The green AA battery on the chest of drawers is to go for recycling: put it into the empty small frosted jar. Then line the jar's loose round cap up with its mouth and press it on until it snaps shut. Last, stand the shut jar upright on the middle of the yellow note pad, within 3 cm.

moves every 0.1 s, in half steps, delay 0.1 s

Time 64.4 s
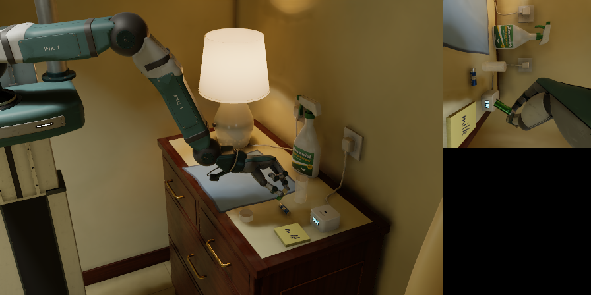C528 R542674515567562458566477572003t515534625i516559626m506544568e445569510

R533500572475480480500
R533500572473480479500
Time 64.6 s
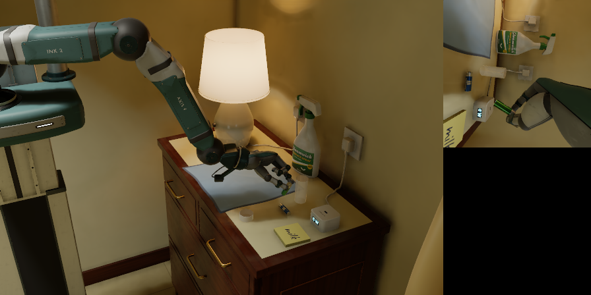C528 R546674523574553458558480579003t516534625i516559626m506544568e445574514

R531500568473482481500
R528502561475484482500
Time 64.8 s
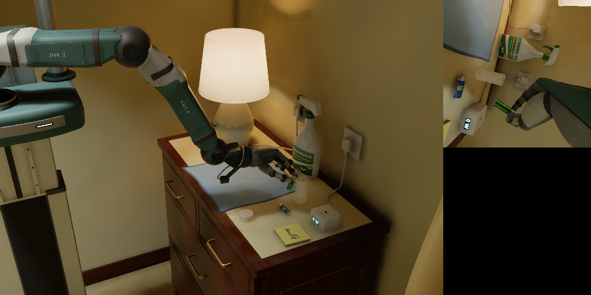C528 R551673531582540459550486586003t516534625i516559626m506544568e445580517

R524504555479486482500
R521504548481488483500
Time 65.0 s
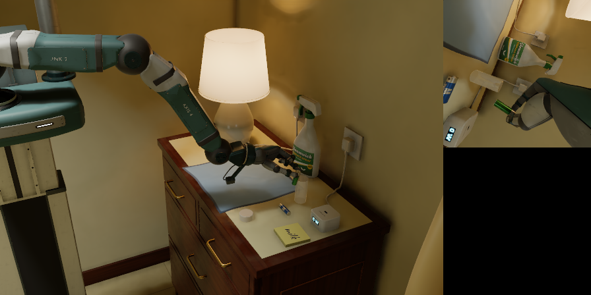C528 R553673536585533460546489588003t516534625i516559626m506544568e444585520

R518502541484490485500
R515502535486492488500
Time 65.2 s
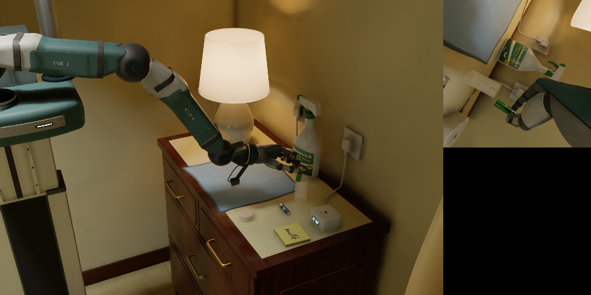C528 R555673541589525461542493591003t516534625i516559626m506544568e443591521

R512500528487494490500
R507502521491496492500
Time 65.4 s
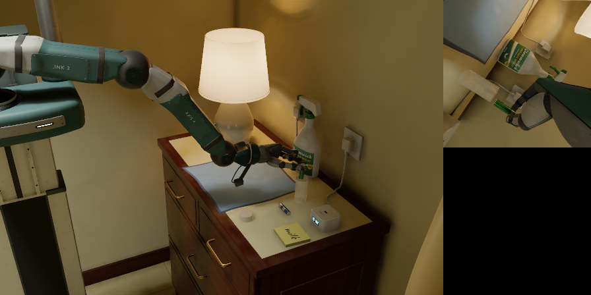C528 R557673544591519462539496592003t516534625i516559626m506544568e442595522

R504500513497498495500
hold
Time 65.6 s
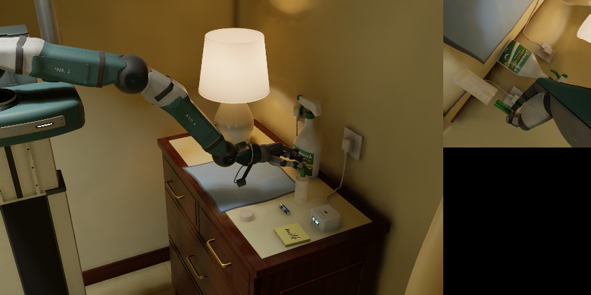C528 R558673546592516463538498593003t516534625i516559626m506544568e442597523

hold
hold
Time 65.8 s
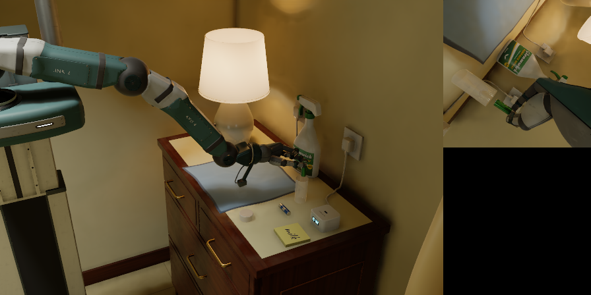C528 R558673546592516463538497593003t516534625i516559626m506544568e442597523

hold
R498502500
R498510500e500512500
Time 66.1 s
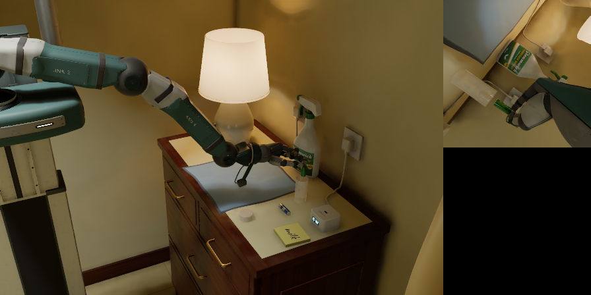C528 R558673546592516463538497593003t516534625i516559626m506544568e442597523

R500526500e500528500
R500538500e500540500
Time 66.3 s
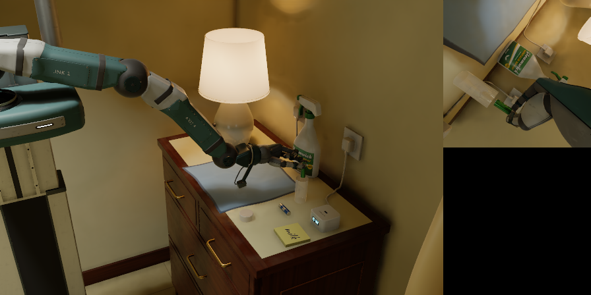C528 R558676546592516463538497593003t516534625i516559626m506544568e441600523

R500542500e500544500
R500534500e500536500
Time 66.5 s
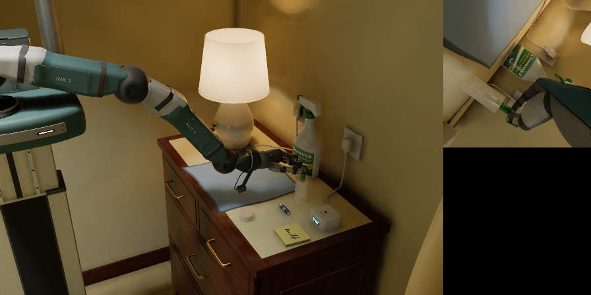C528 R558681546592516463538497593003t516534625i516559626m506544568e441605523

R500522500e502522500
hold
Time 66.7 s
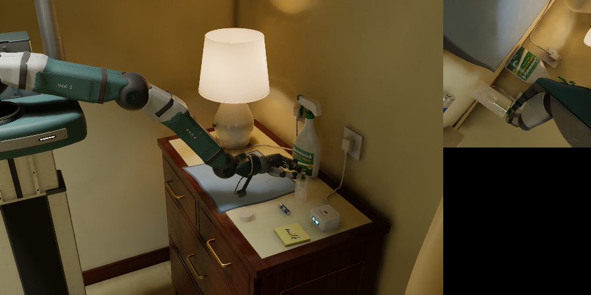C528 R558684546592516463538497593003t516534625i516559626m506544568e441607523

hold
hold
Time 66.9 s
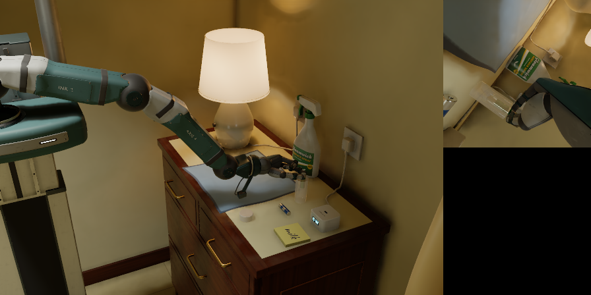C528 R558683546592516463538497593003t516534625i516559626m506544568e442607523

hold
R498500500
Rt500503499i500498499
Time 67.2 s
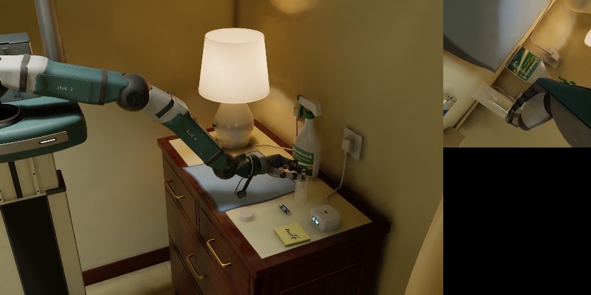C528 R558684546592516463538497593003t516534625i516559626m506544568e442607523

Rt499500500i500499500
Rt500498500i500502500
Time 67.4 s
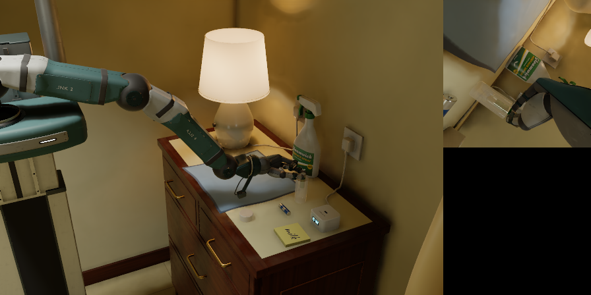C528 R558684546592516463538497593003t515533625i516559626m506544568e442607523

Rt500496500i500504500
Rt500492500i499508500m500500502
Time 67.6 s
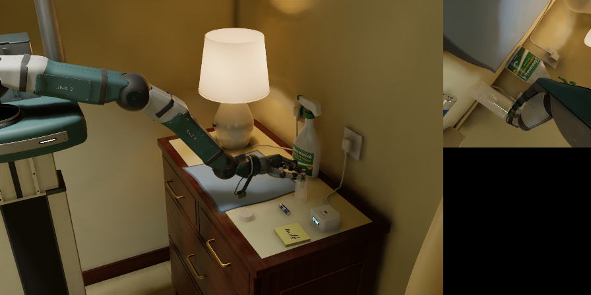C528 R558684546592516463538497593005t515532625i516560626m506544568e442607523

Rt500494500i499507500m500499503
Rt500497500m500499504
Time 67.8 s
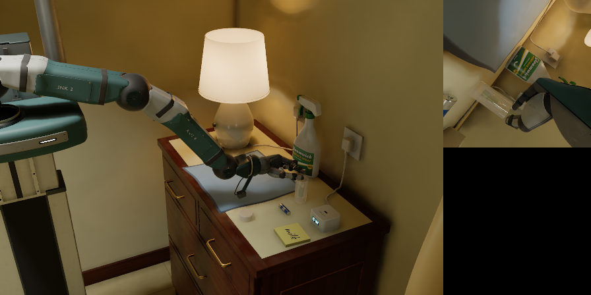C528 R558684546592516463538497593013t515527625i515566626m507543570e442607523

Ri500501499
Rm500500502
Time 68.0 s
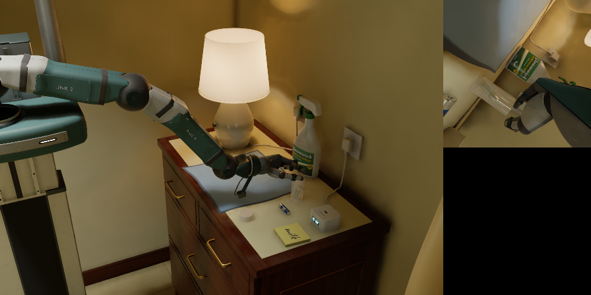C528 R558684546592516463538497593014t515526625i515567626m507543572e442607523

Rm500501502
R498492500502500502500t500495499i500505500
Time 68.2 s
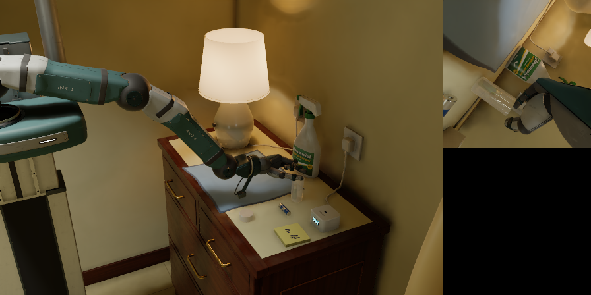C528 R558684546592516463538497593013t515526625i515567625m507543573e442607523

R498480500505500505500
R494472497511502508500t500491500i500509501
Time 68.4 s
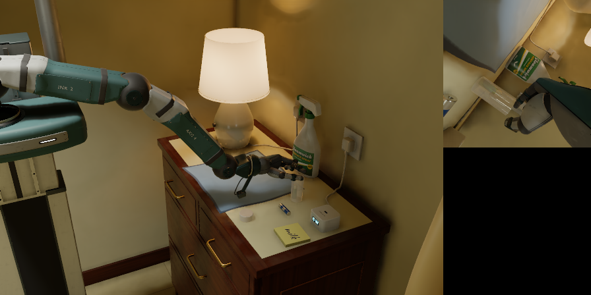C528 R558683546591517463538497593017t515524624i515569625m507544574e442604523

R487474492516504513500t500493500i500507500
R484474487521506518500t500489500i500511500
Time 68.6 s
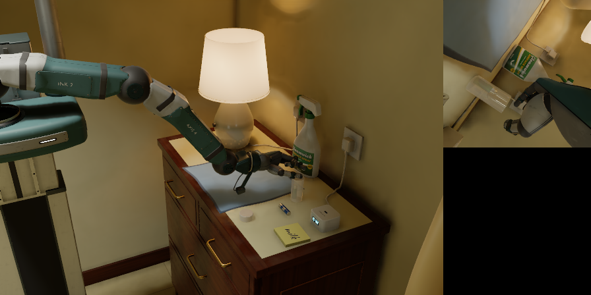C528 R557680546590522463539494592024t515520624i515574626m507544574e443597523

R480476485525508520500t500492500
R476476484527508521500i500505500
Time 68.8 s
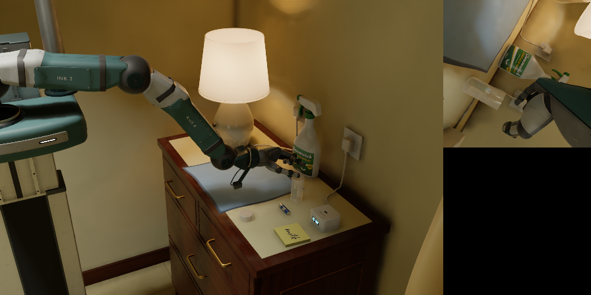C528 R555677545588532464541489590033t515514624i515580625m507544574e444590522

R476476484529510523500
R476476484529512523500
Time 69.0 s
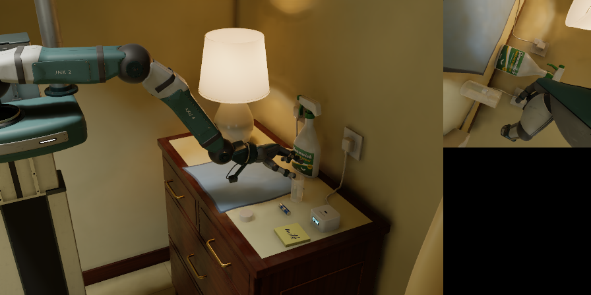C528 R551675543582545465547482586037t515511624i515583625m507544574e444583522

R476476484527512523500
R477478482527512523500
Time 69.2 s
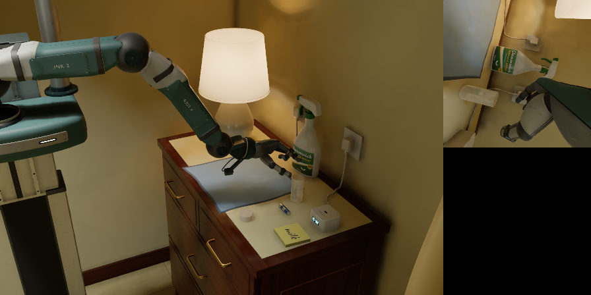C528 R549673542578553466551478583037t515511624i515583625m507544574e443576521

R477480482527514523500
R475482482527516521500
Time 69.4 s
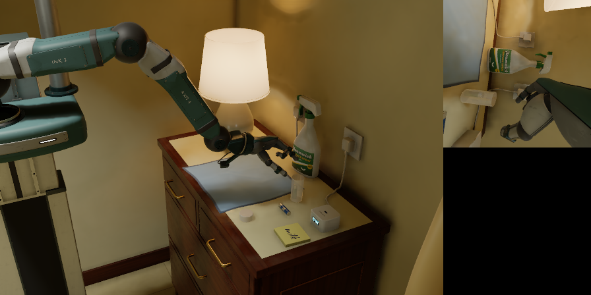C528 R546671540572562468557474578038t515511624i515583625m507544574e442571520

R473482481527516521500
R471486479527516521500
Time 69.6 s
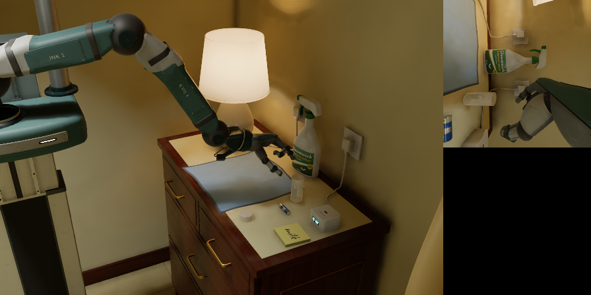C528 R542669538563573472565471570038t515511624i515583625m507544574e441566519

R471486479527518521500
R473486479525518520500
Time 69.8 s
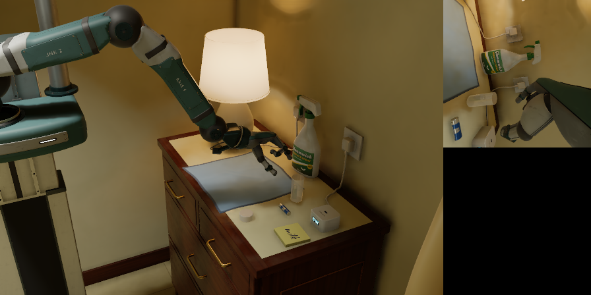C528 R539669536557578475570469564038t515511624i515583625m507544574e440561517

R471488479525518520500
R471488479525520520500
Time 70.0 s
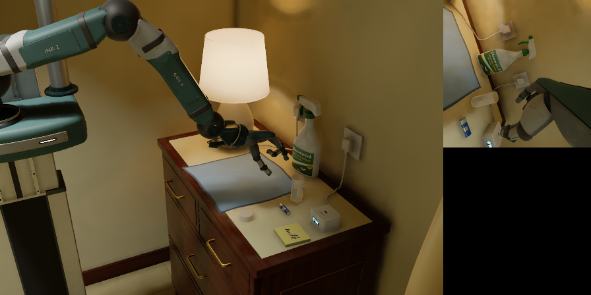C528 R536667535550584479576469557038t515511624i515583625m507544574e439557516

R473488479525520520500
R473488479523522520500
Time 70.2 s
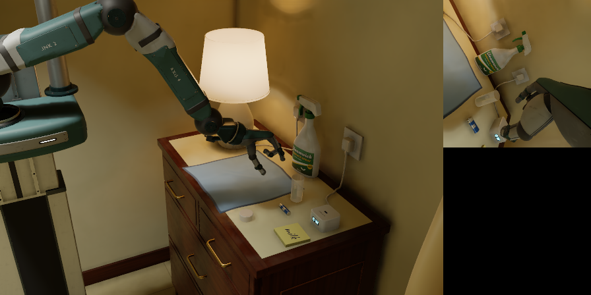C528 R533666533542589484583470547038t515511624i515583625m507544574e438554515

R471490481523522518500
R473490481523522518500
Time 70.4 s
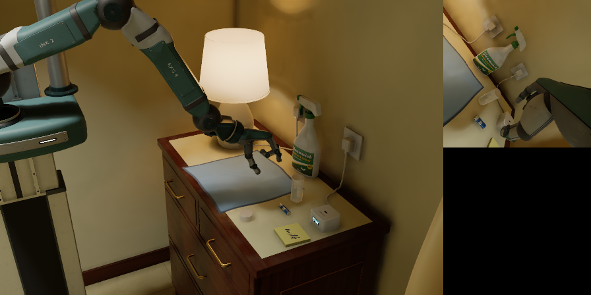C528 R529665531534593489588472538038t515511624i515583625m507544574e436551513

R475492480523524518500
R473496479521524518500
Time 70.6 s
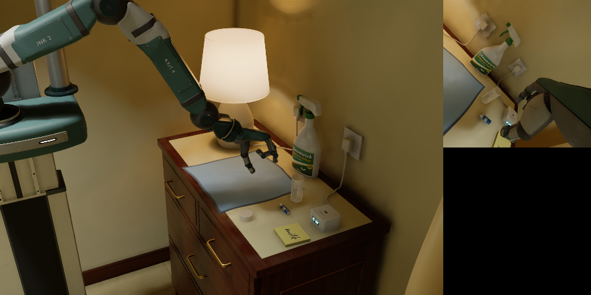C528 R525664529525597496594476525038t515511624i515583625m507544574e435548512

R475498482521524518500
R476500484519524517500
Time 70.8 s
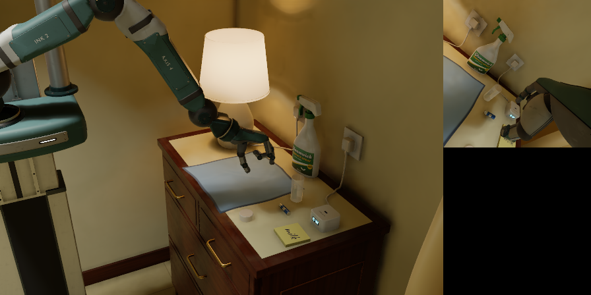C528 R522664527519598502597481514038t515511624i515583625m507544574e434546511

R478498484518522515500
R480500485516520513500
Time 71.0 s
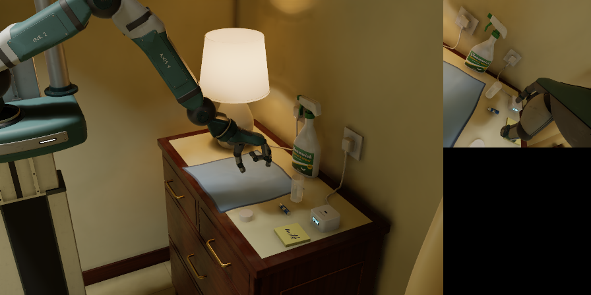C528 R520664526515599506599485507038t515511624i515583625m507544574e434545510

R484500487514518510500
R486498490511514510500
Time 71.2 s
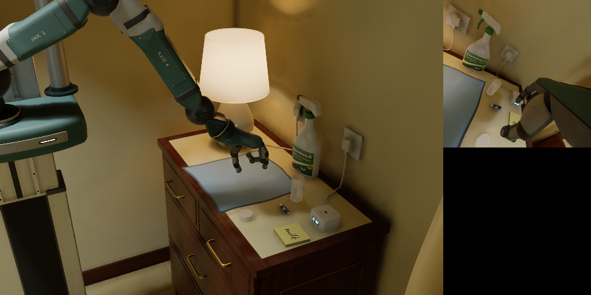C528 R518664525511599511599489499038t515511624i515583625m507544574e433544509

R487500490509512510500
R491500492507510505500
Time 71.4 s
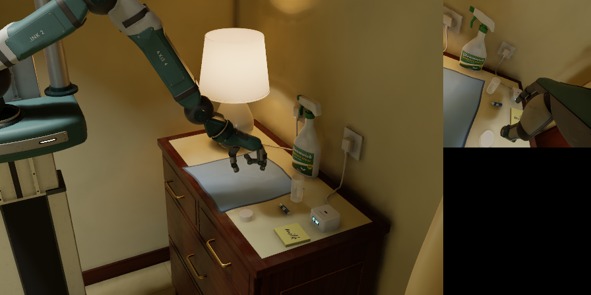C528 R517664524508599514600493493038t515511624i515583625m507544574e433543508

hold
hold
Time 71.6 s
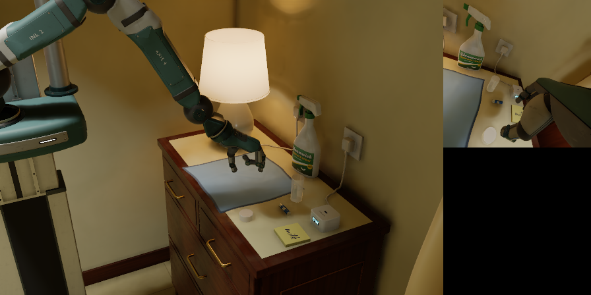C528 R516664523507598517599494490038t515511624i515583625m507544574e432543508

hold
R500504500
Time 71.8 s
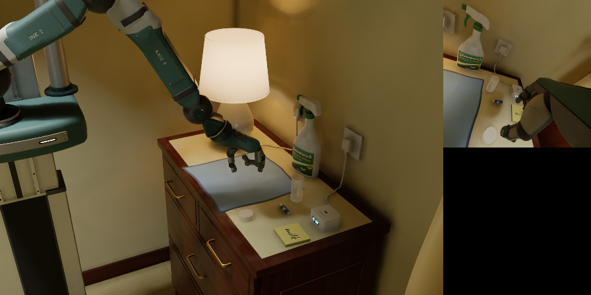C528 R516664523507598516599494490038t515511624i515583625m507544574e432543508

R500514500e500514500
R500528500e498530500
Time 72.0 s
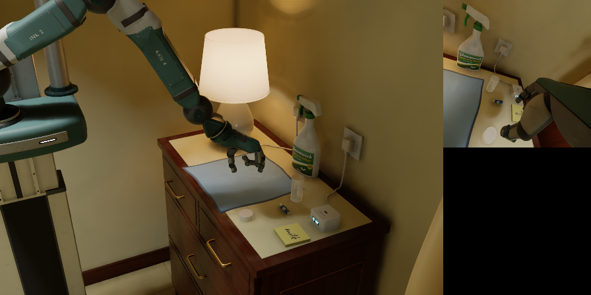C528 R516666523507598516599494490038t515511624i515583625m507544574e433544508

R498542500e500542500
R498552500e504548501
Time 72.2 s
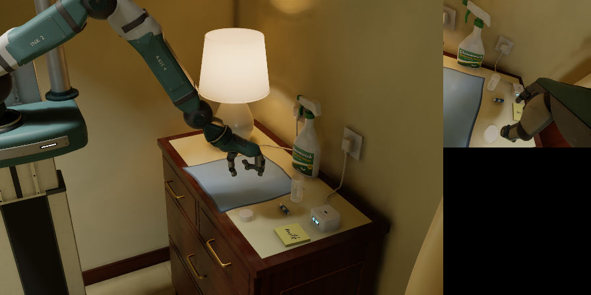C528 R516672523507598516599494490038t515511624i515583625m507544574e433548508

R500550500e504548501
R500546500e502546500
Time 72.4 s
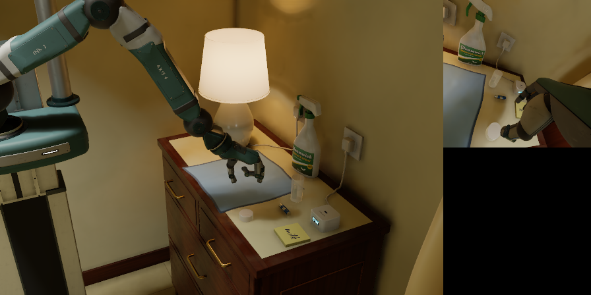C528 R516677523507598516599494490038t515511624i515583625m507544574e433554508

R500540500e500542500
R498540500e500540500
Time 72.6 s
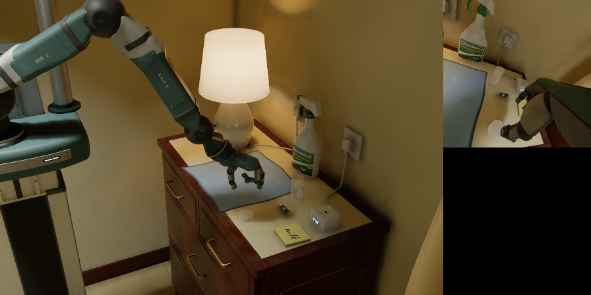C528 R516681523507598516599494490038t515511624i515583625m507544574e433558508

R500538498e498538500
R500540498e500540500
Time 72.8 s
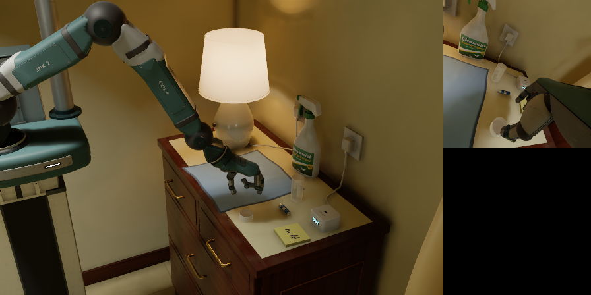C528 R516685523507598516599494490038t515511624i515583625m507544574e433563508

R500540500e500540500
R498532500e496534499
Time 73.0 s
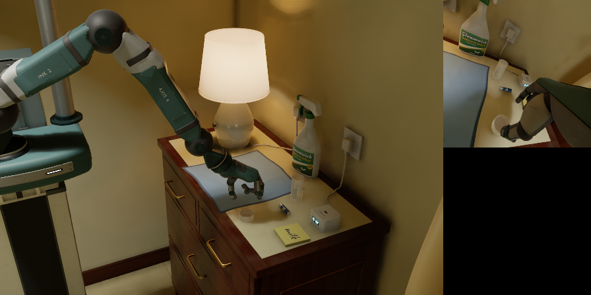C528 R516689523507598516599494490038t515511624i515583625m507544574e433567508

R500518500e494522499
hold
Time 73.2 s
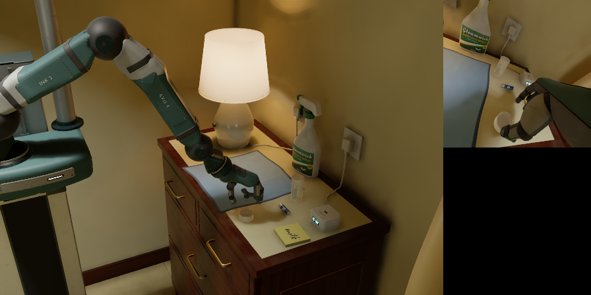C528 R516692523507598516599494490038t515511624i515583625m507544574e433570508

hold
hold
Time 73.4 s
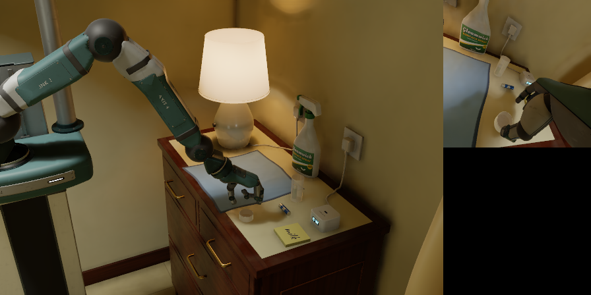C528 R516692523507598516599494490038t515511624i515583625m507544574e433570508

hold
hold
R500516500499500506500
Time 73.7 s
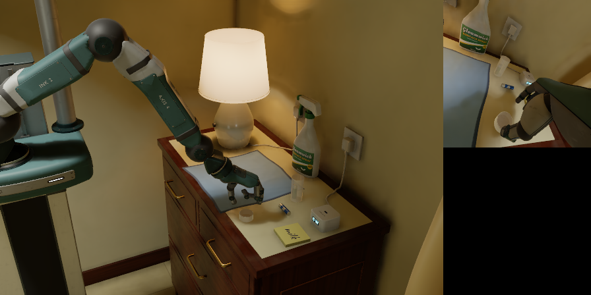C528 R516692523507598516599495490038t515511624i515583625m507544574e433570508

R502534500498500512500
R502544500498500510500
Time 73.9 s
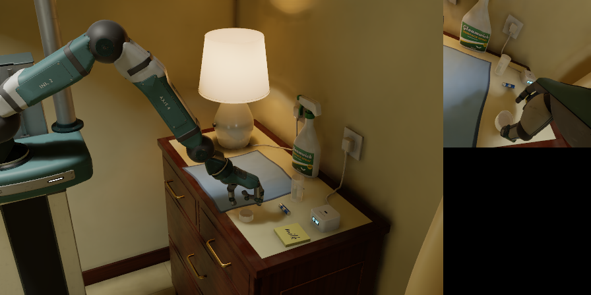C528 R516696523502599516600500490038t515511624i515583625m507544574e434573508

R500542500
R500532498
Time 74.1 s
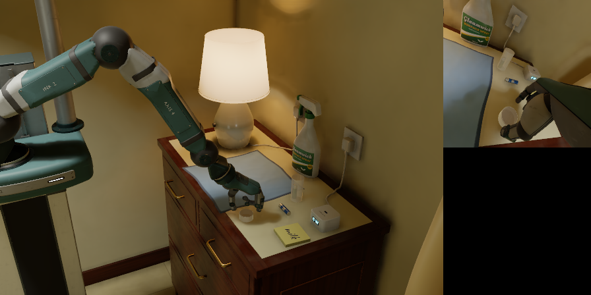C528 R516700523501599516600500490038t515511624i515583625m507544574e436576509

R498524498
R500514500
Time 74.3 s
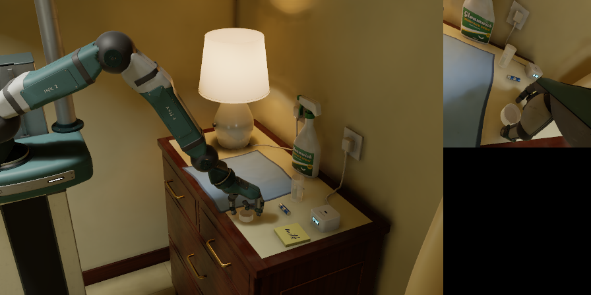C528 R516703523501599516600500490038t515511624i515583625m507544574e437578509

hold
hold
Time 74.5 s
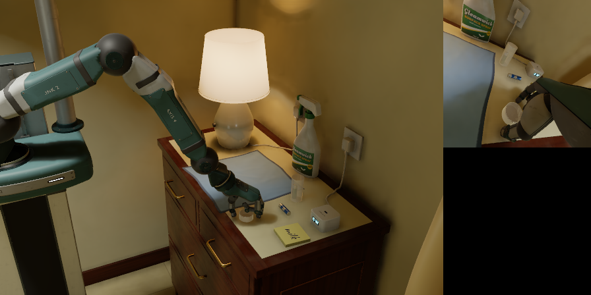C528 R516703523501599516600500490038t515511624i515583625m507544574e437579509

Rt500506500i500495500
hold
Rt500506500i500495500
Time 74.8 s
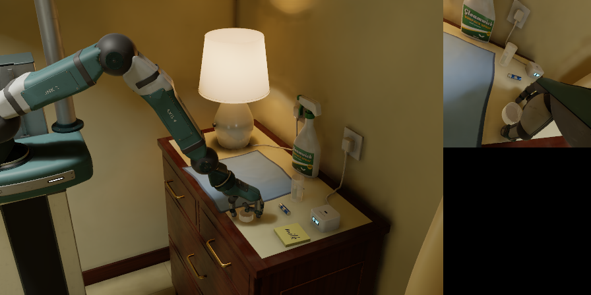C528 R516703523501599516600500490032t515515624i515579625m507544574e437579509

Rt500504500i500495500
Rt500503500i500495500
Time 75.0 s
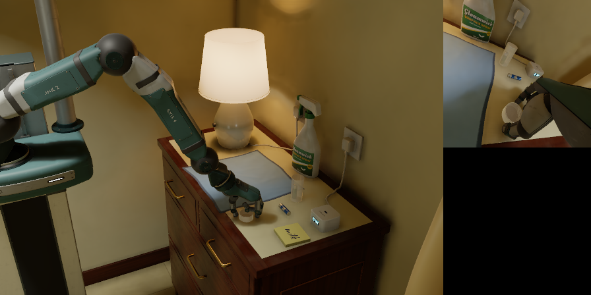C528 R516703523501599516600500490028t515517624i515577625m507544574e437578509

Rt500503500i500495500
Rt500504500i500495500
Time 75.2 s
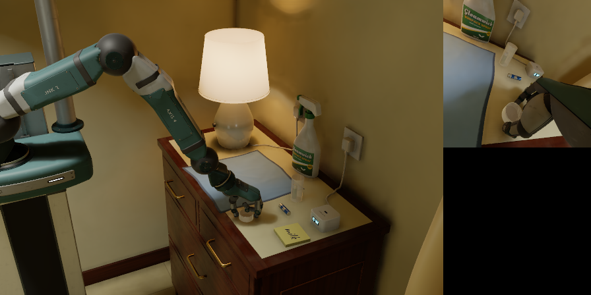C528 R516703523501599516600500490025t515519624i515574625m507544574e437578509

Rt500504500i500495500
Ri500497499
Rt501511498i501490498m500500498
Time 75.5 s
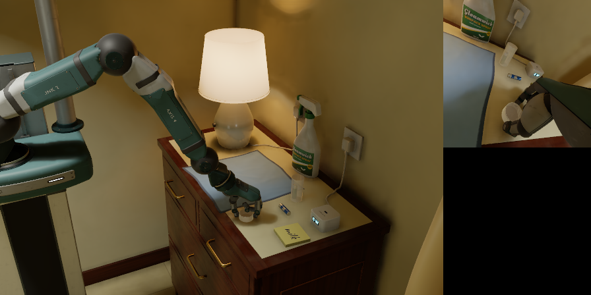C528 R516703523501599516600500490024t515519625i515572626m507544574e437578509

Rt501518496i502483496m500500497
Rt501520495i502481495m500500497
